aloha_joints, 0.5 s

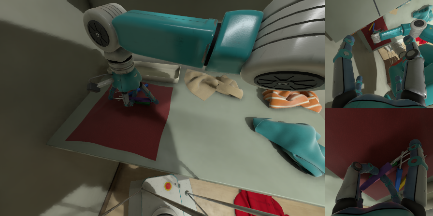R joints 52 -6 -53 60 38 -92 76, 419 55 805, 0 0 -100, 97 -25 0, 9, tips 0 -10 111, 83 0 118, 0 12 111, -82 0 119. L joints 125 29 -67 59 -62 116 -24, 417 33 1360, 0 0 -100, 0 -100 0, 126, tips 0 73 123, 73 0 123, 0 -73 123, -73 0 123. Torso joints 504. Base. Head -8 52. Camera 151 -10 1091, 61 -9 -79, -14 -99 0
[2.174, 0.507, -1.165, 1.024, -1.083, 2.016, -0.415, 1.00, 0.000, 0.073, 0.123, 0.073, 0.000, 0.123, 0.000, -0.073, 0.123, -0.073, 0.000, 0.123, 0.905, -0.103, -0.919, 1.040, 0.665, -1.601, 1.323, 0.07, 0.000, -0.010, 0.111, 0.083, 0.000, 0.118, 0.000, 0.012, 0.111, -0.082, 0.000, 0.119, 0.504, 0.000, 0.000, 0.000, -0.140, 0.908]

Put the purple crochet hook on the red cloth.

[2.173, 0.507, -1.165, 1.024, -1.083, 2.016, -0.415, 1.00, 0.000, 0.073, 0.123, 0.073, 0.000, 0.123, 0.000, -0.073, 0.123, -0.073, 0.000, 0.123, 0.901, -0.106, -0.925, 1.037, 0.663, -1.595, 1.316, 0.00, 0.000, -0.006, 0.109, 0.081, 0.000, 0.120, 0.000, 0.006, 0.108, -0.087, 0.000, 0.116, 0.504, 0.000, 0.000, 0.000, -0.140, 0.908]
